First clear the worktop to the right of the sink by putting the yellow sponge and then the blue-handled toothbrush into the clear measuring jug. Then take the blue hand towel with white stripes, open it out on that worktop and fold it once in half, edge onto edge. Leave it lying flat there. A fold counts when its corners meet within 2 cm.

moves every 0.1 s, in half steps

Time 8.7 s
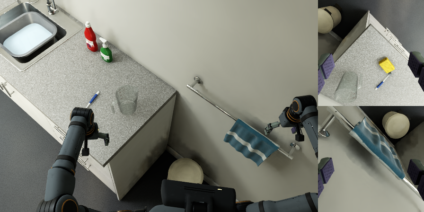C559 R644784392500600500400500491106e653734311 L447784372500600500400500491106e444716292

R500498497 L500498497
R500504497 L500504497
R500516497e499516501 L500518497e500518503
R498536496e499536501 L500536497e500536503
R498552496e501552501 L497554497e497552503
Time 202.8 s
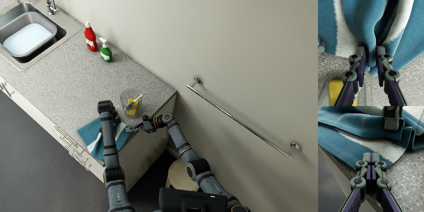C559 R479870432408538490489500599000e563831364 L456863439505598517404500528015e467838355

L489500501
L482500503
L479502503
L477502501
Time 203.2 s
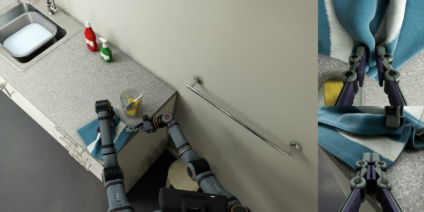C559 R479870432408538490489500599000e563831364 L453864440505598517404500529015e466836355

L477502501
L480502501
L482500503
L485500502
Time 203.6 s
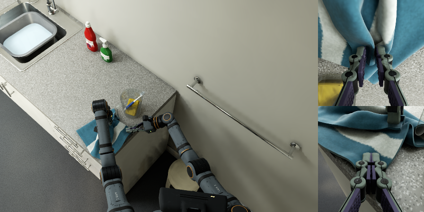C559 R479870432408538490489500599000e563831364 L449864440505598517404500529015e464835356

L489500501
hold
L499500499
hold
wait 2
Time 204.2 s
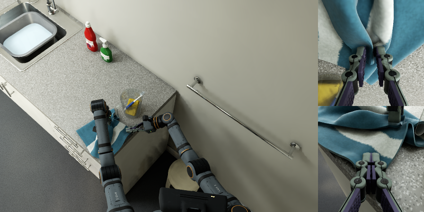C559 R479870432408538490489500599000e563831364 L448864441505598517404500529015e463834356

L501498499500500500492
L501498499500500500492
L501498499500500500493
hold
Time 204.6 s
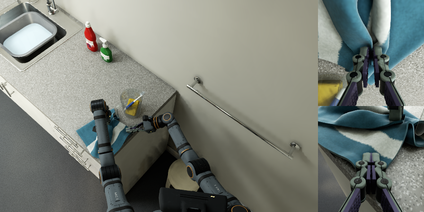C559 R479870432408538490489500599000e563831364 L448864441505598517404500529006e463834356

L501498499501500501495
hold
hold
hold
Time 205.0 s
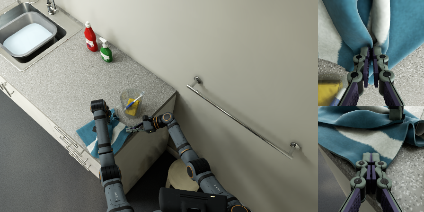C559 R479870432408538490489500599000e563831364 L448864441505598517404500529004e463834356

hold
hold
hold
hold
L505490497497498500500
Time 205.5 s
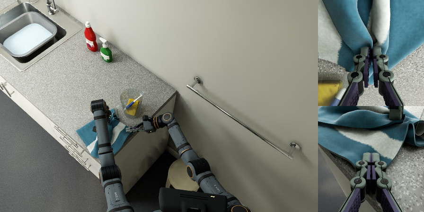C559 R479870432408538490489500599000e563831364 L448864441505598517404500529003e463834356

L507480495
L511474496
L514472496
L515476495
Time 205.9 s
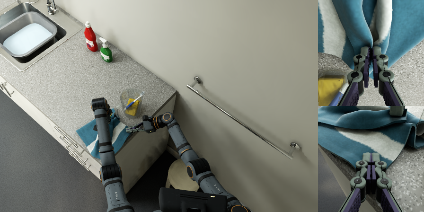C559 R479870432408538490489500599000e563831364 L449861440505599516404500529003e464833357

L517480493
L512488495
hold
hold
hold
